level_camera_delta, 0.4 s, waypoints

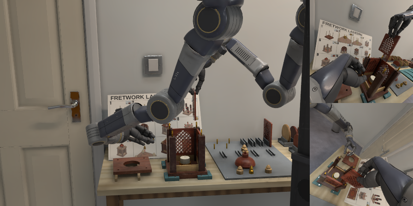R 149 274 1464, -3 100 1, -100 -3 -5, 1, tips 15 39 125, 23 55 125, 5 54 126, -10 43 56, -22 42 51. L -27 436 1368, 86 49 13, 2 22 -98, 11, tips 15 -34 124, 21 -60 126, 4 -60 125, -12 -60 122, -28 -62 109. Base. Camera 581, -1 21 98, 100 3 0

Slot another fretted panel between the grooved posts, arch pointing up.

R423486451501500501499t502520492i499491496m500489495r500499500l501500500 L500500500500500500499t500500500i500500500m500500500r500500500l500500500 B500500500
